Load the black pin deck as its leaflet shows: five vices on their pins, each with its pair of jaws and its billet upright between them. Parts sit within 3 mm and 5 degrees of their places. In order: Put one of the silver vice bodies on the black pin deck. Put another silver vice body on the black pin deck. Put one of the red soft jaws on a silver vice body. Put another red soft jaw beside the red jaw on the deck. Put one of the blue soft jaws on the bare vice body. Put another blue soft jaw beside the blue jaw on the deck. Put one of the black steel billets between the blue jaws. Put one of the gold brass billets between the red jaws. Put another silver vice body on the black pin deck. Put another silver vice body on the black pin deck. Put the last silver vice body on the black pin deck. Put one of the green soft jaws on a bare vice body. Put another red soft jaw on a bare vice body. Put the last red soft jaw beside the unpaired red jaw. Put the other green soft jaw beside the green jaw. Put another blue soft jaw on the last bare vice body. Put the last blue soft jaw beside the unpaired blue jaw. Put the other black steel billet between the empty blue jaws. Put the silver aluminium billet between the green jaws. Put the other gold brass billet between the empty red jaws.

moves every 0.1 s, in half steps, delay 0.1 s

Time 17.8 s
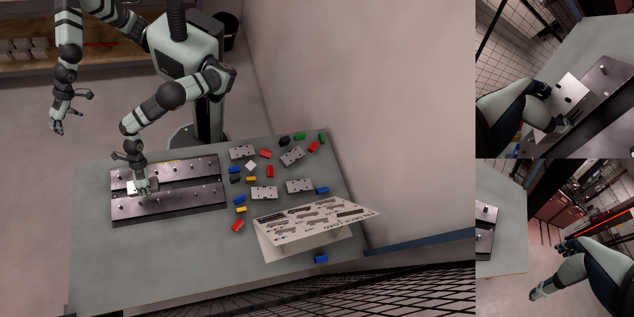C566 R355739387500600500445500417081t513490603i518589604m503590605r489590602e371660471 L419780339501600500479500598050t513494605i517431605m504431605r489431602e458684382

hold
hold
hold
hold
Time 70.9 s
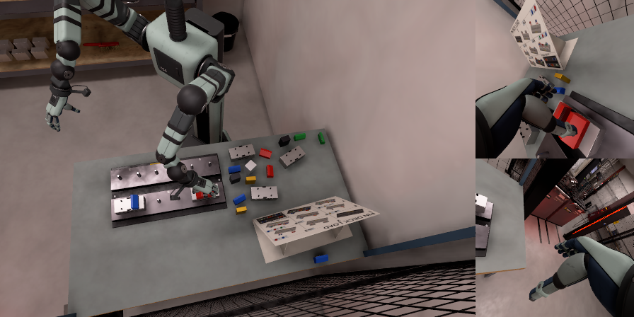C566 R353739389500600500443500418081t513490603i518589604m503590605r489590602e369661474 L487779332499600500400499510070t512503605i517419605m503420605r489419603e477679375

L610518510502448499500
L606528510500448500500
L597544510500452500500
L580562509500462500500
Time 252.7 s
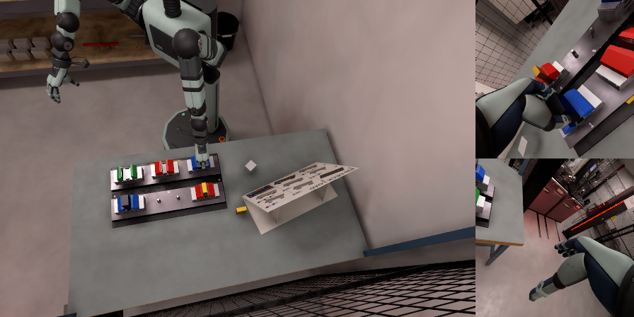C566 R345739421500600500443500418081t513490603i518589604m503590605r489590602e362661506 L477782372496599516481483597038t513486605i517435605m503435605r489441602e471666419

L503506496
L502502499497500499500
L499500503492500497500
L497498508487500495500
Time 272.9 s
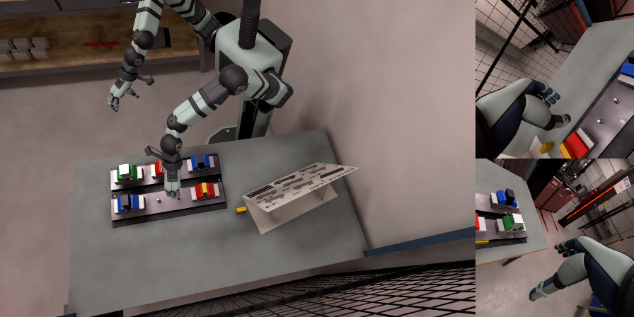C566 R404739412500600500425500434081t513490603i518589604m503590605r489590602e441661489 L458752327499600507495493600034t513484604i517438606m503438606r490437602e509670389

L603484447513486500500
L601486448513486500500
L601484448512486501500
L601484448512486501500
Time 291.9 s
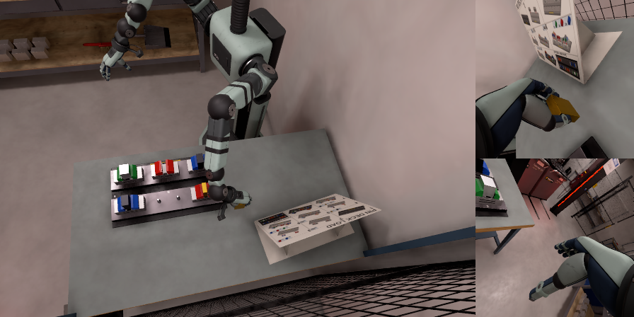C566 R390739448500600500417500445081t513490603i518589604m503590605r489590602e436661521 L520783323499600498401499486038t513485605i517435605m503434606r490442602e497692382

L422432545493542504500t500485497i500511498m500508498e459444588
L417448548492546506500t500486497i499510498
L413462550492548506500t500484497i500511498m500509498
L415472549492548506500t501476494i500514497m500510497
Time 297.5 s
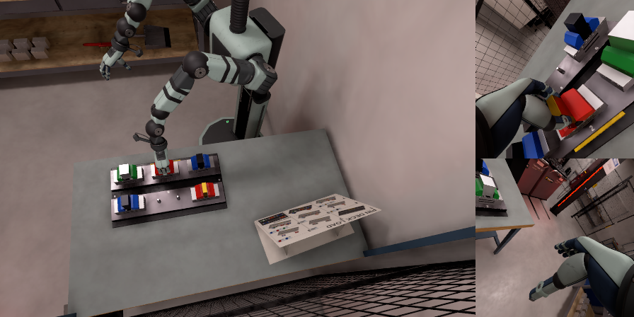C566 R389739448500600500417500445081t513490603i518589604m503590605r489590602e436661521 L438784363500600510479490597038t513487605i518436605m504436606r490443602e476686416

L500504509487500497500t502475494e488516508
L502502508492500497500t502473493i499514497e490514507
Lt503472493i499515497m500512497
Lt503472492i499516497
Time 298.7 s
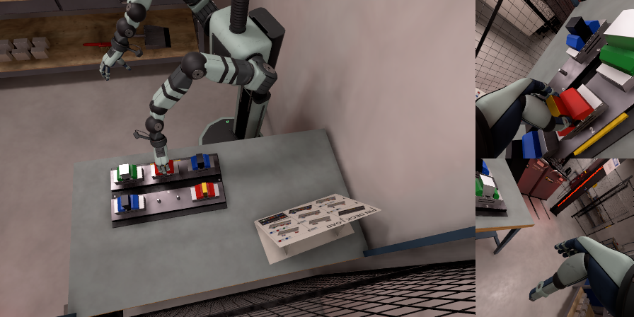C566 R389739448500600500417500445081t513490603i518589604m503590605r489590602e436661521 L437785364502600501479499598043t512488604i517433605m504432606r490443602e475688418

L517458503t500507500i500495500m500495500r500492500e520470490
L534450505t500509500i500491500m500492500r500487500
L560442513t501510500i500490500m499490500r500483500
L582438517m499493499r500486500
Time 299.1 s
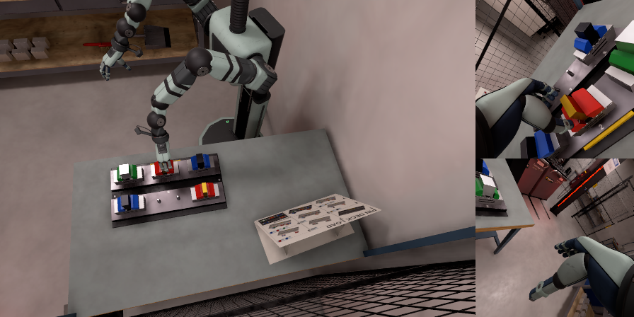C566 R389739448500600500417500445081t513490603i518589604m503590605r489590602e436661521 L442776365502600501479499598056t512495604i517427606m504426606r490433602e479681416

L594438518499500503500m499497499
L597438519t500501500
L594440518
L588444516
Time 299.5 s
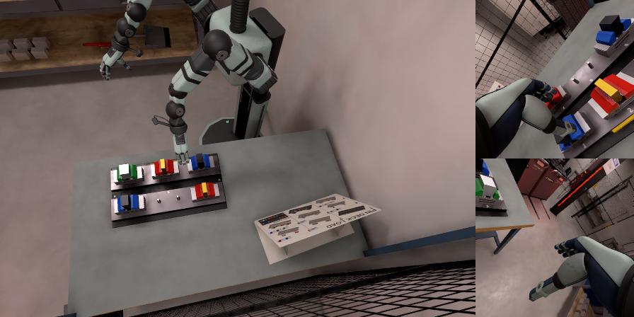C566 R389739448500600500417500445081t513490603i518589604m503590605r489590602e436661521 L461763369500600501479499598065t513500604i517422605m503422605r489422602e494665418

L576454514
L560468513498500501500
L538488508
L520504504
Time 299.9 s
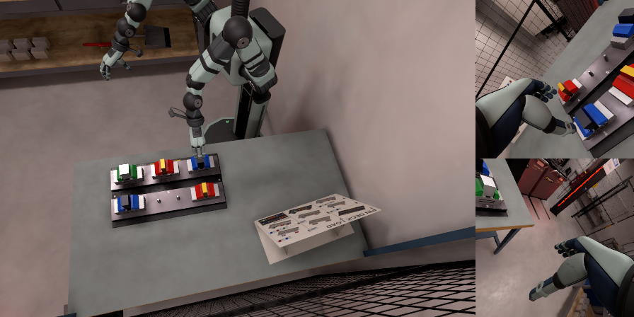C566 R389739448500600500417500445081t513490603i518589604m503590605r489590602e436661521 L475754372500600500479500598065t513500604i517422605m503422605r489422602e509655421

L508506503
L503502501
hold
hold
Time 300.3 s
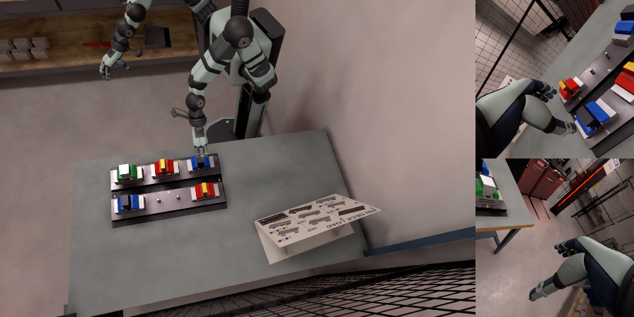C566 R389739448500600500417500445081t513490603i518589604m503590605r489590602e436661520 L476755372500600500479500598065t513500604i517422605m503422605r489422602e510654421

hold
hold
hold
hold
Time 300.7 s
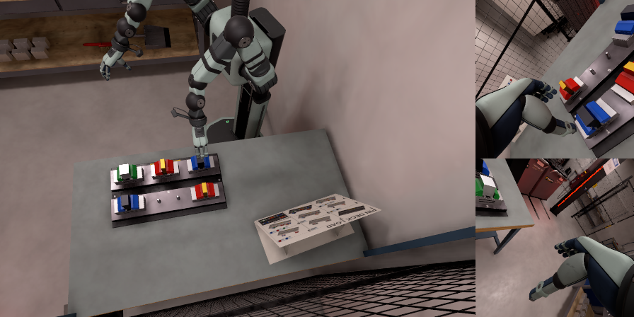C566 R389739448500600500417500445081t513490603i518589604m503590605r489590602e436661521 L477755372500600500479500598065t513500604i517422605m503422605r489422602e510654421

hold
hold
hold
hold
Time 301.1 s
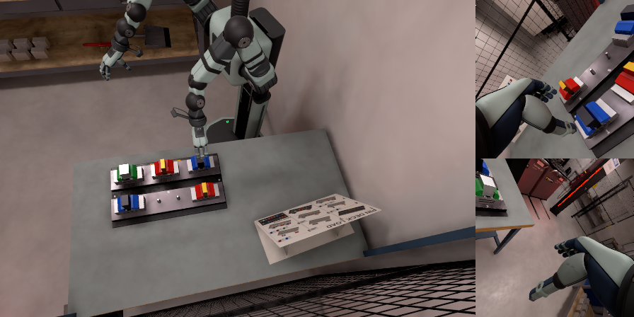C566 R389739448500600500417500445081t513490603i518589604m503590605r489590602e436661520 L476755372500600500479500598065t513500604i517422605m503422605r489422602e510654421

hold
hold
hold
hold
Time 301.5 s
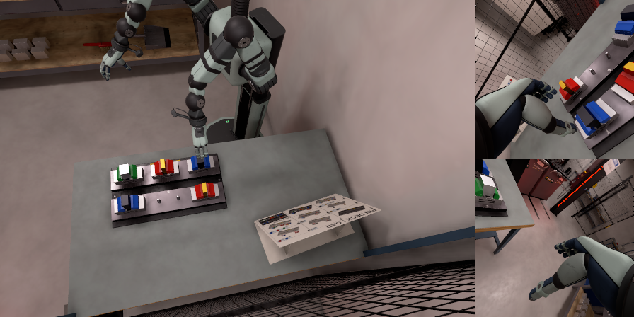C566 R389739448500600500417500445081t513490603i518589604m503590605r489590602e436661520 L477755372500600500479500598065t513500604i517422605m503422605r489422602e510654421

done
